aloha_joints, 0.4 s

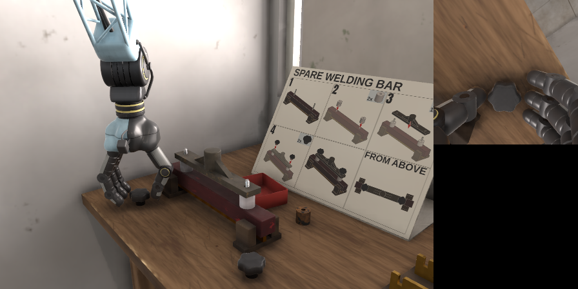R joints 32 59 15 85 -20 39 -90, 762 -284 34, 0 0 -100, 15 99 0, 52, tips 0 -39 176, 30 36 178, 0 36 178, -30 37 178. Torso joints 580. Camera -69 -401 426, 94 -7 -33, -9 -100 -3
[0.554, 1.021, 0.256, 1.490, -0.350, 0.675, -1.563, 0.34, 0.000, -0.039, 0.176, 0.030, 0.036, 0.178, 0.000, 0.036, 0.178, -0.030, 0.037, 0.178, 0.580]

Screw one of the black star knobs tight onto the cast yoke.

[0.558, 1.024, 0.261, 1.486, -0.355, 0.679, -1.580, 0.23, 0.000, -0.031, 0.176, 0.030, 0.027, 0.178, 0.000, 0.027, 0.178, -0.030, 0.027, 0.178, 0.580]
